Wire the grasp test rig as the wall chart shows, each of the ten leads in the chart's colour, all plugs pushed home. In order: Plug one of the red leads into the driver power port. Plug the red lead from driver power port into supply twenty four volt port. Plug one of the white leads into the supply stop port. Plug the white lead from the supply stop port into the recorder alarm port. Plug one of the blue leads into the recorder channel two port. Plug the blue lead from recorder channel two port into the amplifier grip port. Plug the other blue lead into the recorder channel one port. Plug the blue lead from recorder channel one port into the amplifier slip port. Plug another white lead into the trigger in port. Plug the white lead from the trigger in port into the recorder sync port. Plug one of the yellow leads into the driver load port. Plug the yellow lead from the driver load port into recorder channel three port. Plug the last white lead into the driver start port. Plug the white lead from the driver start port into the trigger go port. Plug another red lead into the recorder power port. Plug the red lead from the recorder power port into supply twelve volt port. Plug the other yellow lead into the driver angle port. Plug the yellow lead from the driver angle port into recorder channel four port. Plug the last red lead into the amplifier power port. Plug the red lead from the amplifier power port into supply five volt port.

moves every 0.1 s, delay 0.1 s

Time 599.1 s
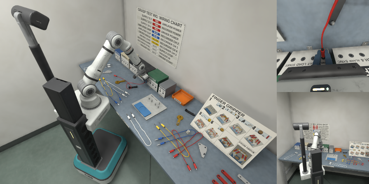C543 R524742543526595519441500581012e462612499

R508499506
R509500506
R509500506
hold
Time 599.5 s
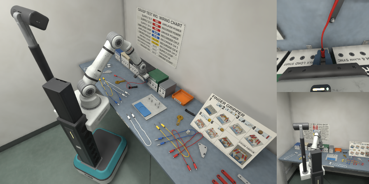C543 R526742544525595519441500581012e463614500

hold
R502499501
R500499499
R499499499
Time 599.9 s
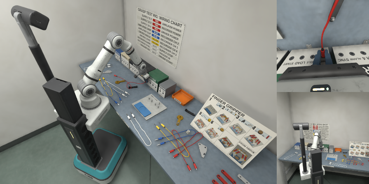C543 R526742544526595519441500581012e463614500

hold
hold
R499499499500500500516
hold
hold
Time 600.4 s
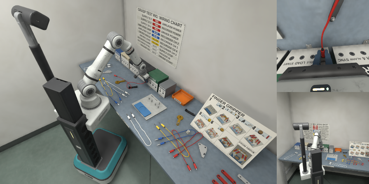C543 R526742544526595519441500581012e463613500

hold
hold
hold
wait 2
R492485496
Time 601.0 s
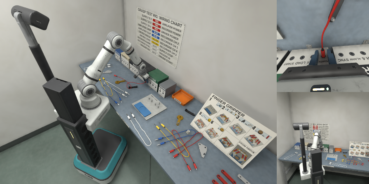C543 R526742544526595519441500581028e463613499

R483470494500498500500
R470463498500489500500
R462466505500479500500
R458474514500473500500
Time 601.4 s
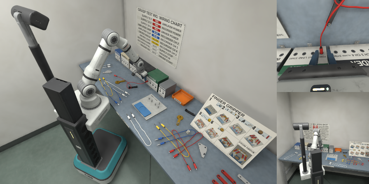C543 R518732543525594521436500577028e455605494

R457482519500470500500
R457489523500469500500
R457494525500468501500
R457498525501468501500
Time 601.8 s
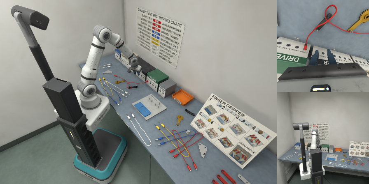C543 R500723551515594530409500543028e444599491

R457502525501468501500
R457505525500469501500
R457508525500469500500
R457510524501468500500
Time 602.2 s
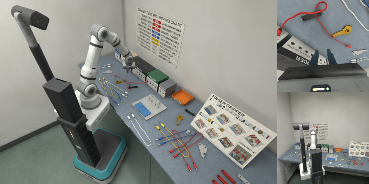C543 R481723562498594534400500496028e440599495

R458512523500468501500
R459514523500469501500
R460516522500469500500
R461515521501470500500
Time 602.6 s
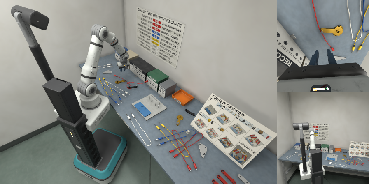C543 R462728572483594529413500450028e438603505

R463515519501473501500
R469514517500480501500
R475512514500486500500
R486507508
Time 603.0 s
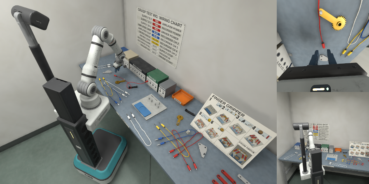C543 R447735581473594521439500421028e435608515

hold
R500499499
R500499499500500500500
hold
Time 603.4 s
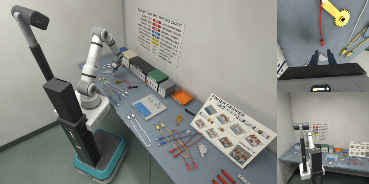C543 R443737583472594519444500417028e434610518

hold
R500513501500499500500
R499525502500498500500
R499529502500498500500
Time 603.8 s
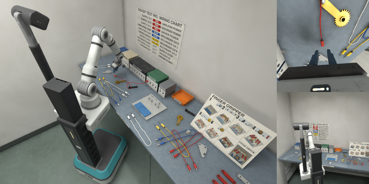C543 R443739583472594519445500417028e435611519

R500526500
R500520499
R500514500
R500509500
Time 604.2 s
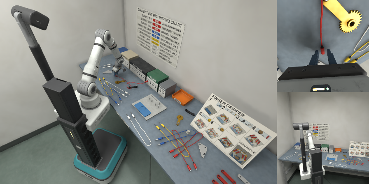C543 R443750584471594518446500416028e437618525

R500505500
hold
hold
hold
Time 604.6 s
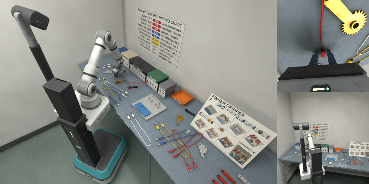C543 R443753584471594519446500416028e438619527

R499501501
R498503501
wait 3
R499501501500500500472
hold
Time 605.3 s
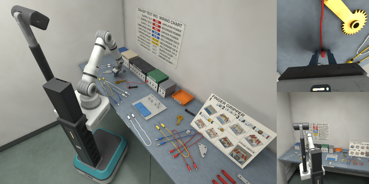C543 R443753584471594518446500416028e438620527

hold
hold
hold
hold
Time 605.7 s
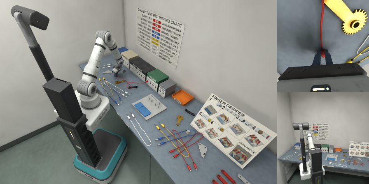C543 R442753584472594518446500416013e438620527

hold
hold
R503484499500501501500
R506466497500503501500
R510450496501508500500
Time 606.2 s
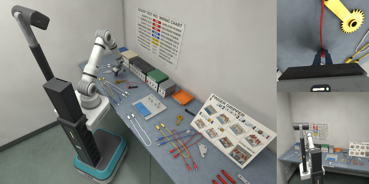C543 R443749584471594519445500416012e438618526

R512443496500513500500
R513440496500515500500
R513438496500516500500
R513437495500517500500
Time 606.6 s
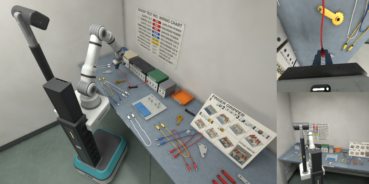C543 R449723582475594525430500429012e433605510

R514438495500517500500
R514439496500516500500
R513439497499516500500
R513438497499517500500
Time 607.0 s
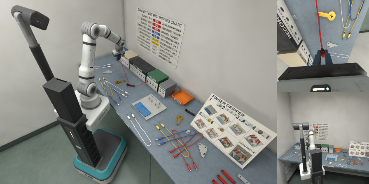C543 R454699580482594530416501446012e426594493

R514438496500517500500
R514438497500517500500
R513438500500517500500
R512438504500516500500
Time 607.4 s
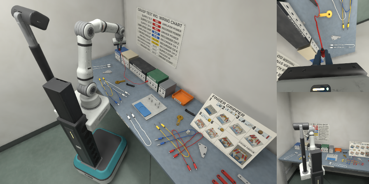C543 R461668578491594533404500473012e421590482

R511441509500516500500
R506457524500517500500
R500479539500517500500
R496512544501517500500
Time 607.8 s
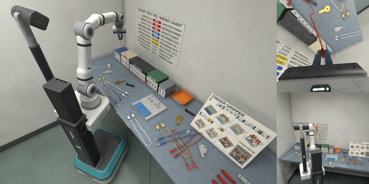C543 R464647582498594534400500495012e420590481

R494539539501516500500
R494553532501516500500
R496558528501517500500
R497561524501517500500
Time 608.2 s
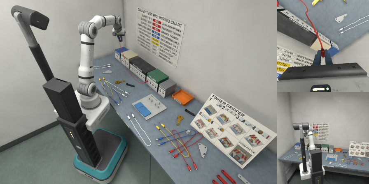C543 R462663601508594533403500523012e422594494

R497561521500516500500
R497562519500516500500
R498563517501517500500
R498562516501517500500
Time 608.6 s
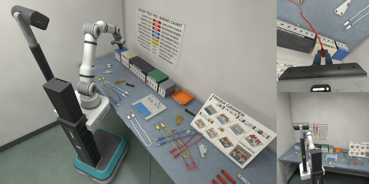C543 R462686609515594530410500544012e424601508

R498562515500516500500
R498562516500516500500
R498561516501517500500
R498558515501516500500
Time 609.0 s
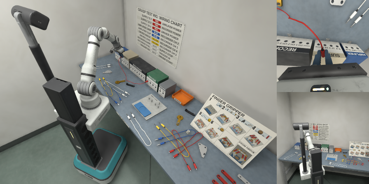C543 R461713617523594525425501566012e425612524

R498554513500514500500
R499544511500510500500
R499532508501505500500
R499516504
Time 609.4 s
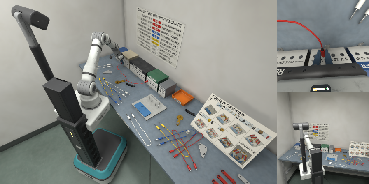C543 R461738623528594520441501580012e426627537

hold
hold
hold
R500500500
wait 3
R504502502499501500500
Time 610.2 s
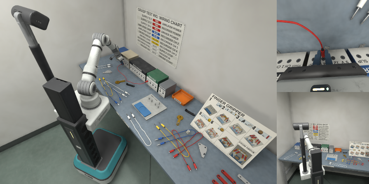C543 R460741624528594520441500581012e426630540

R507504504499502501500
R507504505
R505501504
R505499503
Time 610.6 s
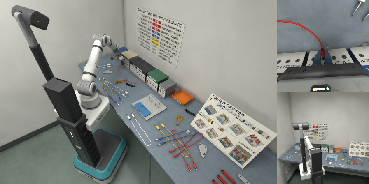C543 R463742625527594519442500582012e428632541

R506499504
R507500505
R508499506
R508499506
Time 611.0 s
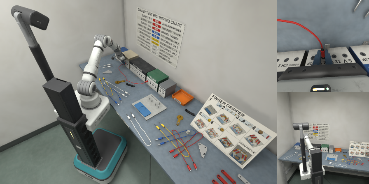C543 R464742627527594519442500582012e429634542

R508500506
R508500505
R505499503
R502499501
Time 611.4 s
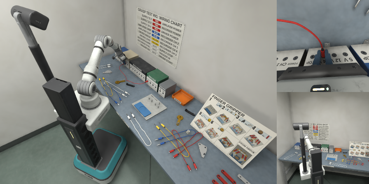C543 R466742628527595518442500582012e430635542

R499499499
hold
hold
R499499499500500500515
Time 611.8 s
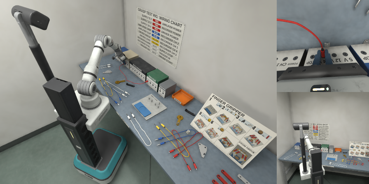C543 R466742628527594519442500582012e429634542

hold
hold
hold
hold
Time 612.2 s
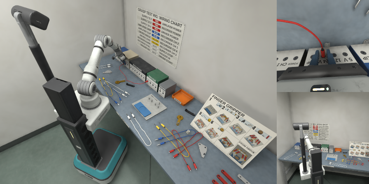C543 R466742627527594519442500582027e429634542

hold
R494486495
R490471488500501500500
R489461476501506501503
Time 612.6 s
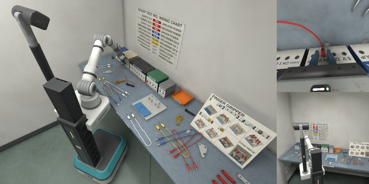C543 R464738626527594519442500582027e428632541

R493462464501511503500
R500471452501516505500
R506481444502519507500
R511490440501520507500
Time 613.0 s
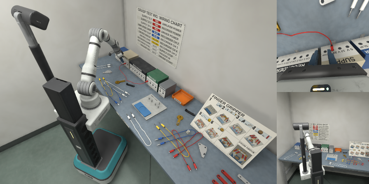C543 R462725612526595517455496589030e426616528

R513496439500521507500
R514499439500521508500
R514498439499521508500
R514498439499521508500
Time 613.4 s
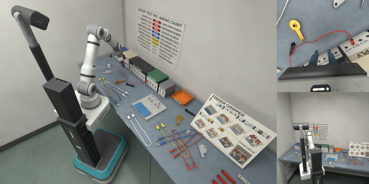C543 R467722586520597512485491598030e429605513

R514500440498520508500
R516506441498520508500
R517513444497520508500
R518521451497518508500
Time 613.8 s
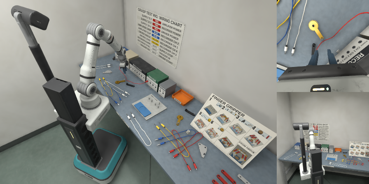C543 R474724557509599505521493598030e432599500

R518526459497516507500
R516526470497512505500
R512522481498507503500
R506512491499503501500
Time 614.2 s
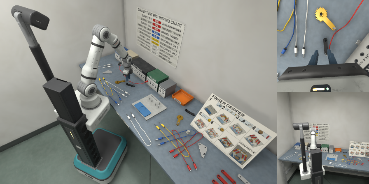C543 R481734541500600500541500591030e442601498

hold
R500500500
R500500500
hold
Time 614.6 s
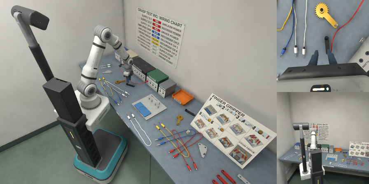C543 R482736539500600500542500591030e444602499

hold
R500511501
R501522502
R502528504
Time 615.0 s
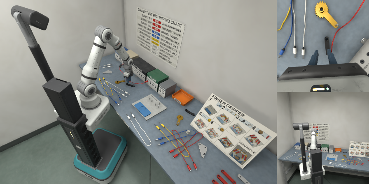C543 R482738539500600500542500591030e445603500

R503527505
R504522508501500500500
R505515510
R503510507
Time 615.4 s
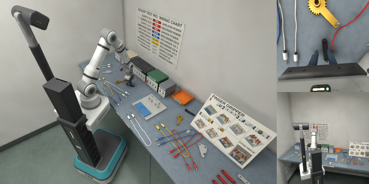C543 R484750542500600500542500591030e451610507

R500508502
R500505500
hold
hold
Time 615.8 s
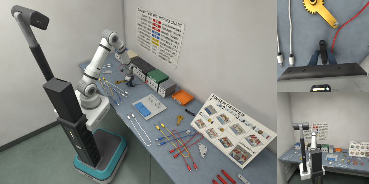C543 R484753543500600500542500591030e453613510

R500499500500500500469
hold
hold
R500500500
hold
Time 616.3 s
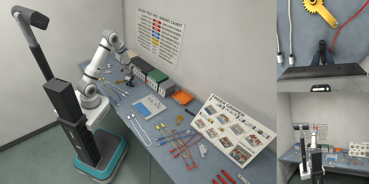C543 R484753543500600500542500591019e453613510

hold
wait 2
R503496496500492499500
R507493492500483499500
R510494489500476499500
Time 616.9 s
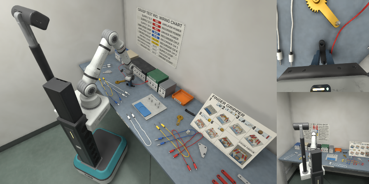C543 R485752542501600500535499594019e453613509

R512498487499473499500
R512500487499474500500
R510501489499477501500
R507504492500483501500
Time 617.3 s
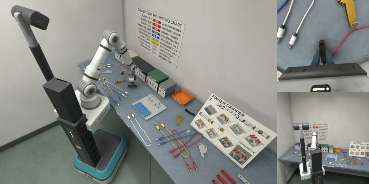C543 R489751538501600500501500600019e455612506

R503506496500489501513
R501504498
R501501499500499500500
R500500500
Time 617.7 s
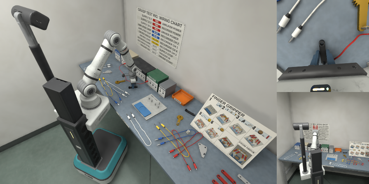C543 R491753535500600500483500598027e458613505

hold
hold
hold
hold
R499484502500500499496
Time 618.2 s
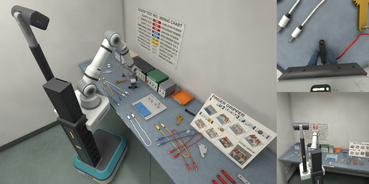C543 R491753535500600500483500598032e458613505

R496467505
R487458515501500498500
R478458526501499497500
R471462535500499496500
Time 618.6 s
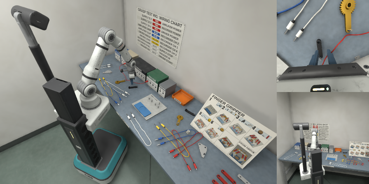C543 R487739540502600501483499598028e450606501

R468467539501499495500
R466473542501499495500
R465477545501500496500
R463482546501500496500
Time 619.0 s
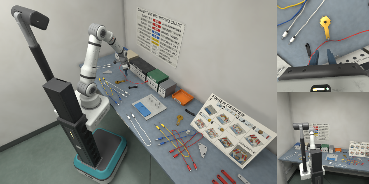C543 R473725558510599502481500598028e435600501

R462486546502499496500
R462492547502499495500
R462497548501499495500
R461502548501499496500
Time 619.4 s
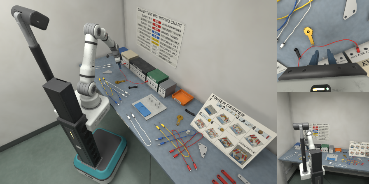C543 R457720579518598504480500598028e425601508

R462506547502499496500
R462511547502499495500
R462515547501499495500
R463519546501499496500
